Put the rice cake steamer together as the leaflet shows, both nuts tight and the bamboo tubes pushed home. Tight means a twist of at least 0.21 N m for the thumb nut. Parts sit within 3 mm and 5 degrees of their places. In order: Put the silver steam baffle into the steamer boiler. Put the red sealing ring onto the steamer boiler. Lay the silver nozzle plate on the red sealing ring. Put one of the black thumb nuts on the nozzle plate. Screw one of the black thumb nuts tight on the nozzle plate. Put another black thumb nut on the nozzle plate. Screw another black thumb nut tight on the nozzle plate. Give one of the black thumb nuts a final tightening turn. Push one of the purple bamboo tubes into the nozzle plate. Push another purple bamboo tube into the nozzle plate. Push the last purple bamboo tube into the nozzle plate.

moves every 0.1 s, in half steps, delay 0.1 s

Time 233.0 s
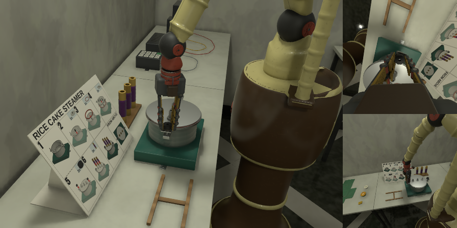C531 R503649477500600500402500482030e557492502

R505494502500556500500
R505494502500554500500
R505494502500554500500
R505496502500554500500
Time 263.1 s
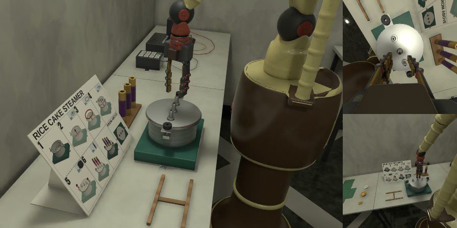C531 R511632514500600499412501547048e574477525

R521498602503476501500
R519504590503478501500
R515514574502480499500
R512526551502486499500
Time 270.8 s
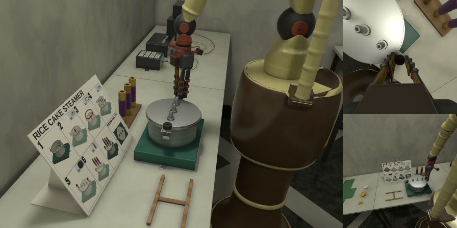C531 R515650539500600500446500584029e562486535

R503496501500530500500
R504496503500522500500
R504496503500516500500
R504496503500512500500
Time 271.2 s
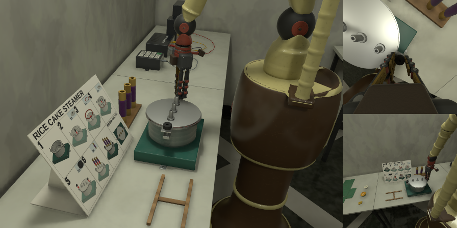C531 R515650540500600500461500592029e562486535

R503496501500512500500
R503496501500512500500
R503496501500512500500
R503496501500512500500
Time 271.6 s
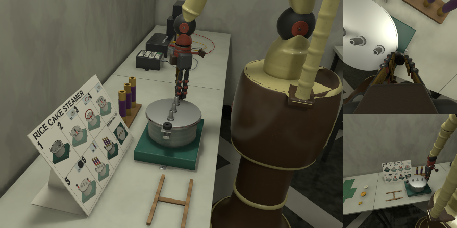C531 R515650540500600500469500595029e562486535

R503496501500514500500
R504496503500512500500
hold
hold
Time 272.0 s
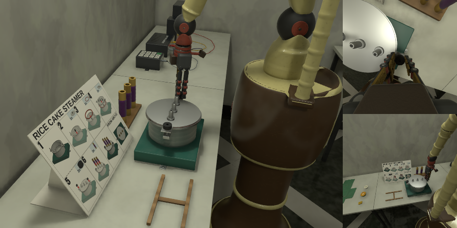C531 R515650540500600500475500597029e562486535

R503496501500506500500
R504496503500532500500
R502496504500562500500
R502496504500580500500
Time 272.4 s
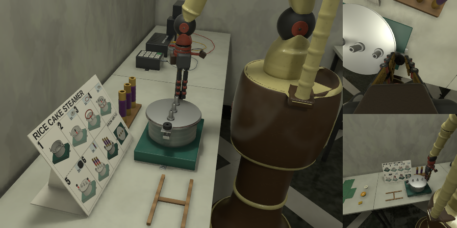C531 R515650540500600500488500599029e562486535

R501496502500582500500
R501496502500582500500
R501496502500582500500
R503496501500582500500
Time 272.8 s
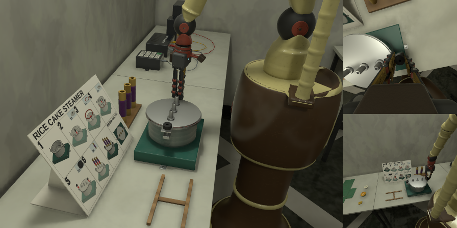C531 R515650541500600500543500590029e562486535

R503496501500582500500
R503496501500582500500
R503496501500584500500
R503496501498584501500
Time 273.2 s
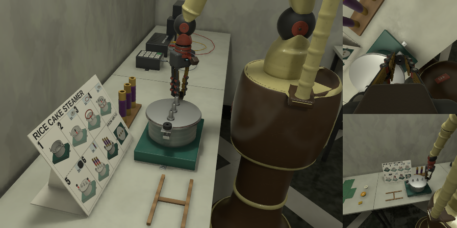C531 R516650541500600500584500554029e562486535

R503496501498580501500
R503496501500562500500
R503496501500544500500
R503496501500532500500
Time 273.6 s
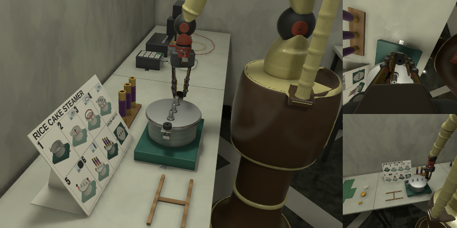C531 R517650541500600500600500507029e562486535

R503496501500530500500
R503496501500530500500
R503496501500530500500
R503496501500500500500
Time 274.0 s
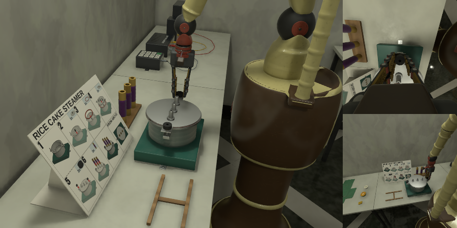C531 R517650541500600500599500489029e562486535

hold
hold
hold
hold
R503496501500500500517
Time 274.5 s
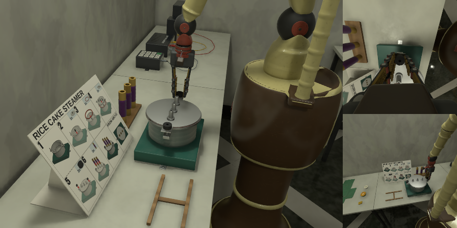C531 R517650541500600500600500492028e562486535

hold
hold
hold
hold
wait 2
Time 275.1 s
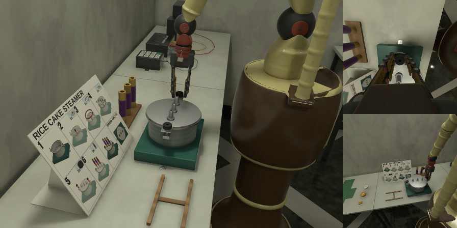C531 R517650541500600500600500492044e562486535

hold
hold
hold
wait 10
R503498501500494500500
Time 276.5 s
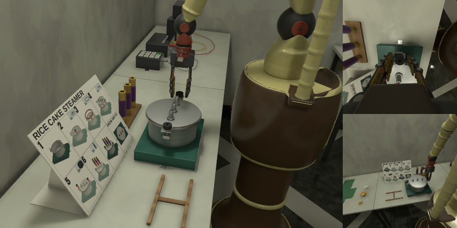C531 R517650541500600500600500492045e562486535

R503498501500472500500
R503498501500448500500
R503496501500436500500
R502496499500434500500
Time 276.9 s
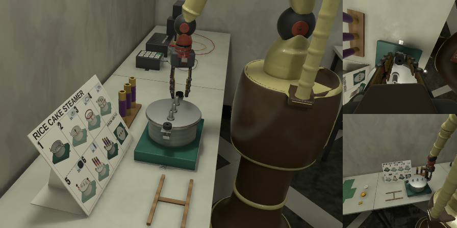C531 R517650541500600500599500516045e562486535

R502496499500434500500
R503498501498434501500
R503498501498434501500
R504498503500436500500
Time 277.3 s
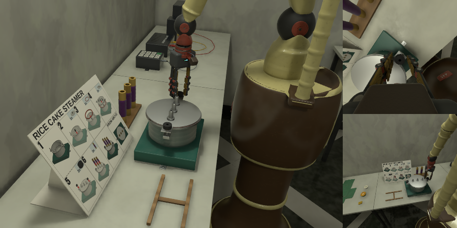C531 R516650541500600500581500559045e562486535

R503496501501442502500
R503496501501464502500
R503496501500486500500
hold
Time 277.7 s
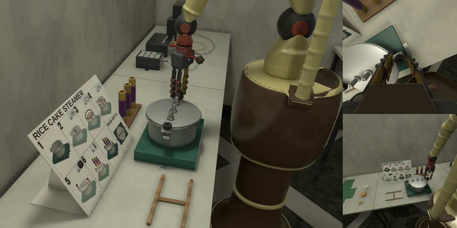C531 R516650541499600500557500582045e562486535

R501498502
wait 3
R503496501500500500460
R503496501500500500460
R503498501500500500460
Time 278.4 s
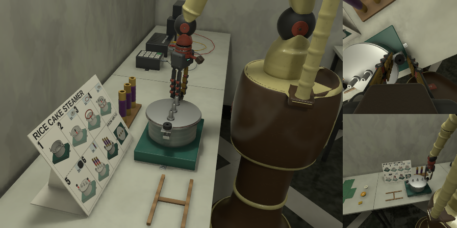C531 R516650541500600500557500582045e562486535

R503498501
hold
R501496502500500500462
hold
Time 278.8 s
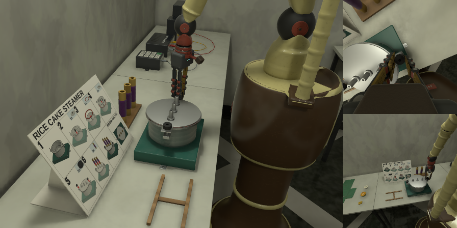C531 R516650541500600500557500582030e562486535

hold
hold
hold
hold
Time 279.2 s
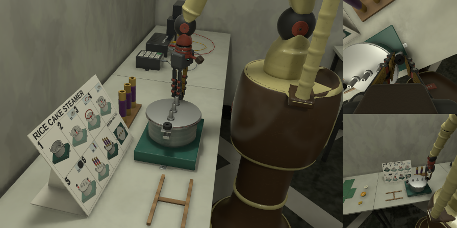C531 R516650541500600500557499582029e562486535

R503496501
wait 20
R503496501499502503500
R503496501499510503500
R503496501500518500500
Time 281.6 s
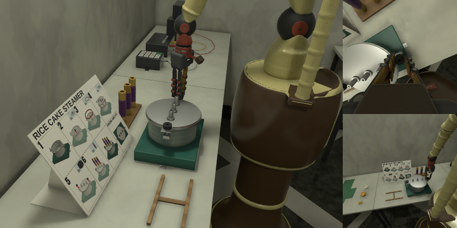C531 R516650541500600500558500582029e562486535

R501496502500522500500
R501498502500496500500
hold
hold
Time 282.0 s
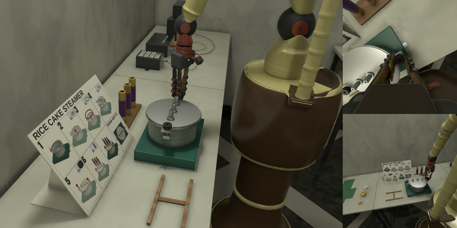C531 R516650541500600500563500578028e562486535

hold
hold
R501498502500498500517
hold
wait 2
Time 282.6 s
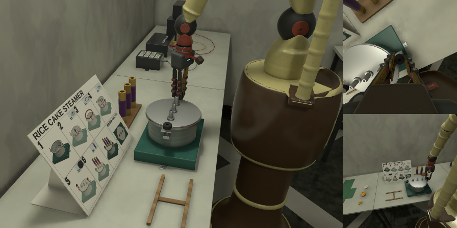C531 R516650541500600500561500580029e562486535

hold
hold
hold
hold
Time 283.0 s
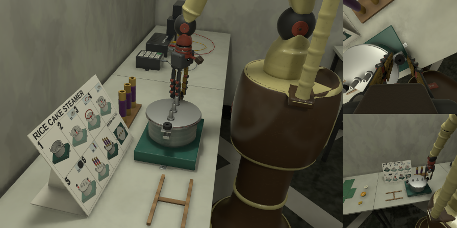C531 R516650541500600500560500580046e562486535

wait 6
R504494503
R502490504500500500460
R501490502501500502460
R501494502501500502460
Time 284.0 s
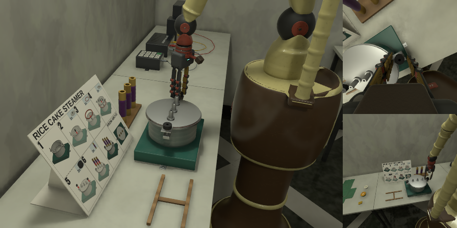C531 R516649541500600500560500580045e562486535

hold
hold
R503498501498500501460
hold
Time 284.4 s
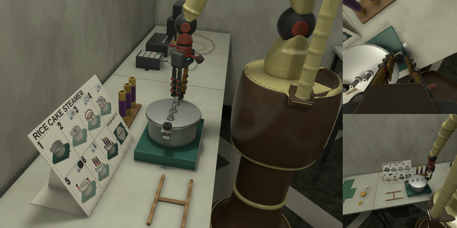C531 R516649541499600501560500580032e563486535

R503496501500500500500
hold
hold
hold
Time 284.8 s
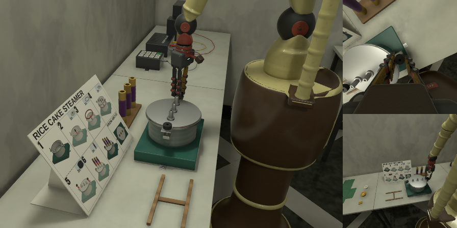C531 R516649541499600500560500580030e563486535

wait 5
R504496503500502500500
R504496503500506500500
R504496503500508500500
R504496503500508500500
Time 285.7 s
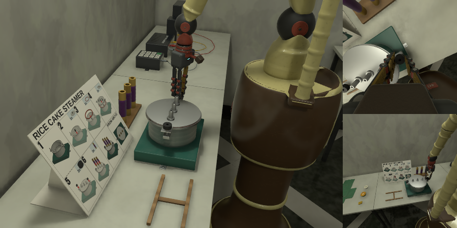C531 R516649541499600500561500579030e563486535

R504496503500506500500
R504496503500506500500
hold
hold
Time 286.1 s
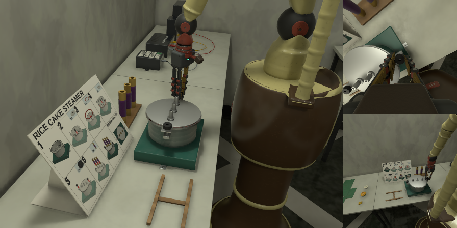C531 R516649541499600500564500577029e563486535

R501496502500504500500
hold
R502496504500506500500
R502496504500506500500
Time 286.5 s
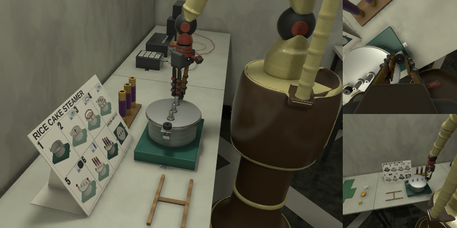C531 R516649541500600500566500575029e563486535

R502496504500506500500
R500496504
R500496504500504500500
R500496504500504500500
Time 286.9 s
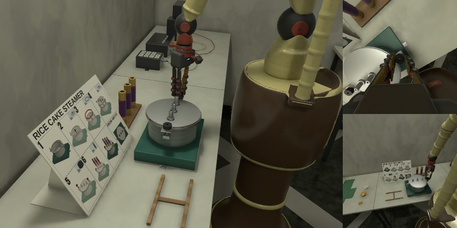C531 R516649541500600500568500574029e563486535

hold
R500496504501504502500
hold
R500498504500504500500
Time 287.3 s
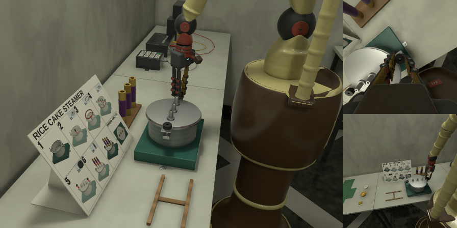C531 R516649541500600500569500573029e563486535

R500498504500504500500
R500498504501504502500
R499498503501504502500
R499498503501506502500
R503498501500500500500
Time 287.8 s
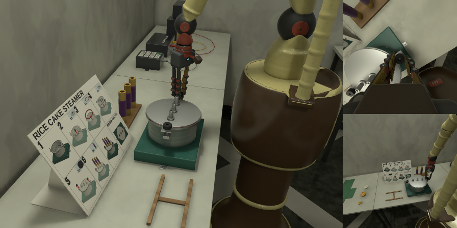C531 R516649541500600500570500572029e562486535

hold
hold
hold
hold
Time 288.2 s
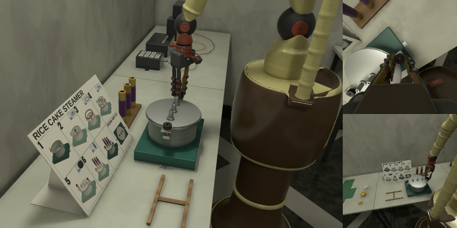C531 R516649541500600500570500571029e562486535

R503498501500498500517
hold
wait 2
R501496502
hold
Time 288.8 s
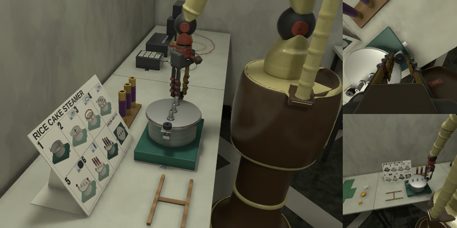C531 R516649541500600500570500572045e562486535

hold
hold
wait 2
R503482501500498500500
R504466500500492500500
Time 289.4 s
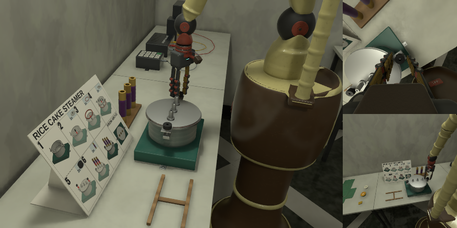C531 R516648541500600500569500572046e563485535

R503444501500486500500
R501434502500482500509
R492432502500478500500
R488444502500472500500
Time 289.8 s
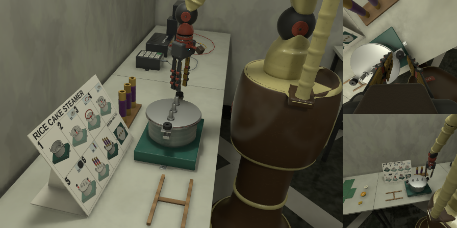C531 R516638541500600500562500579046e570480534

R478464501500466500500
R472482499500462500500
R467492498500460500500
R463494499500460500500
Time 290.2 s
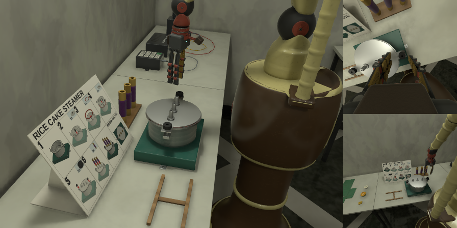C531 R511632540500600500541500591055e573477533

R466494500500462500500
R467494502500462500500
R467494502498462501500
R464494501498462501500
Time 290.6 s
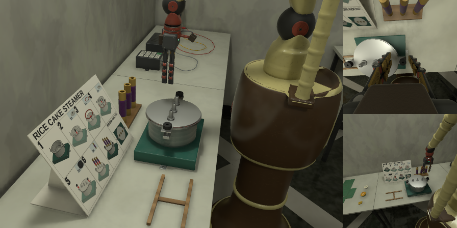C531 R503631540500600500514500599055e569479533

R464496501500462500500
R463500499501462502500
R465500499501462502500
R465496499501462502500
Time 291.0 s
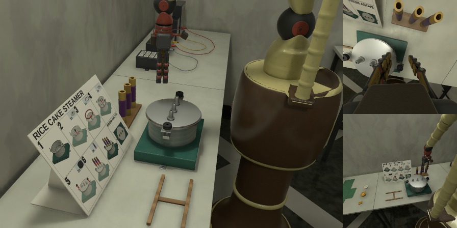C531 R493632539500600500484500599055e562482533

R468492499500460500500
R468492499498460501500
R466494500498462501500
R464496501501462502500
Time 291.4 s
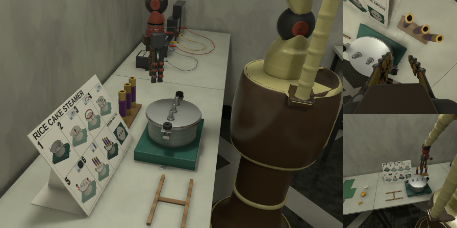C531 R486631539500600500457500590055e558484533

R466498500501462502500
R466496500500462500500
R466496500498462501500
R466494500498462501500
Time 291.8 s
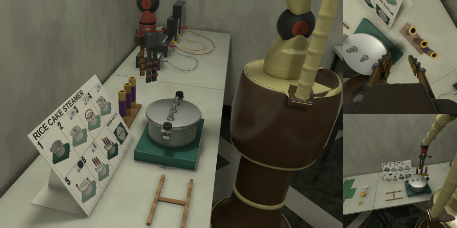C531 R479631538501600500437500578055e555486533

R468496499501462502500
R468494499501462502500
R470496498500462500500
R466494500498462501500
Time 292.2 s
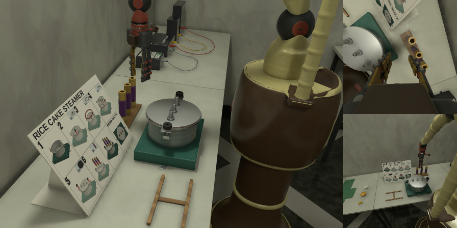C531 R471630537500600500416500555055e549489533

R466498500500460500500
R465504499501462502500
R466516496501468502500
R467524498499472503500
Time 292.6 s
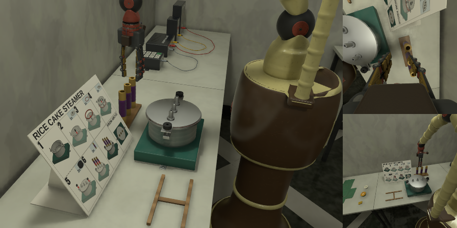C531 R465631537500600500406500534055e545492533

R469532501498478501500
R471534502498484501500
R479528503501488502500
R487518500501490502500
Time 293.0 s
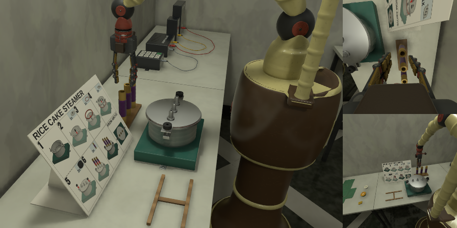C531 R458638536501600500402501520055e538498533

R496508500
hold
hold
hold
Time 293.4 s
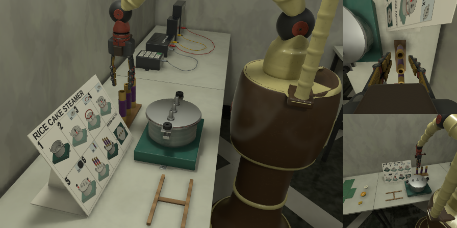C531 R457641536500600500401500516055e536501533

hold
R500506500
R499518498500500500491
R499534498
R499542498
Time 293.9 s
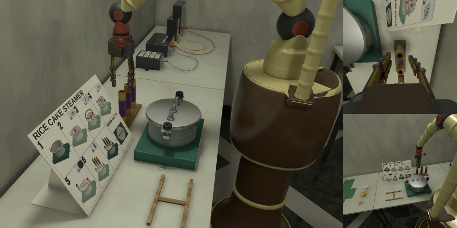C531 R456643536500600500401500516055e534503533

R500544500
R501542502
R504534503
R505528502
